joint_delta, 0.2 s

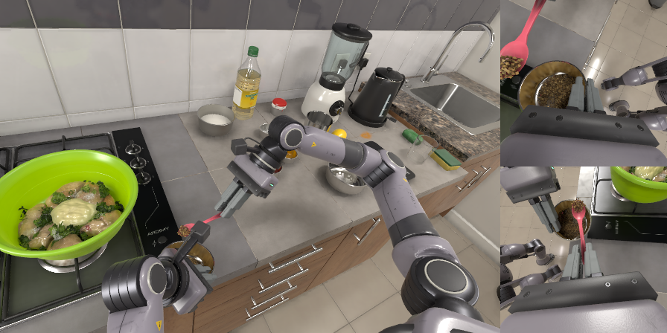R joints 73 79 -54 108 -66 73 -31, 442 -313 147, 35 57 -75, 86 -52 1, 11. L joints 77 -17 -55 51 -94 89 -56, 428 -189 87, -28 -54 -80, -88 48 -2, 8. Torso joints 301. Camera 357 43 624, 11 -73 -68, -94 -30 17

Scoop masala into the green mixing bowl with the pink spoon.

R542390503400441540532489 L500500500503500500501492
